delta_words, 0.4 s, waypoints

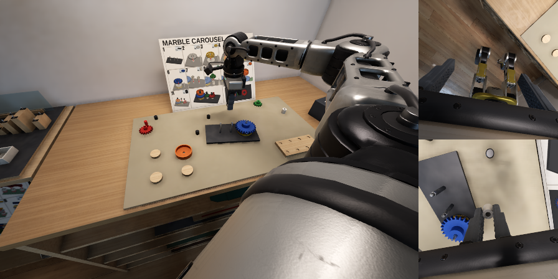R 81 343 526, 1 100 0, -7 0 100, 17. L -288 116 21, 0 100 0, 70 0 72, 110. Base. Head -46 46. Camera 1230, 0 72 70, 100 0 0

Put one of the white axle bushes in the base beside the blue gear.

R right 3 up 18 near 84 tipaway 0 close 17 L right 0 B500500500
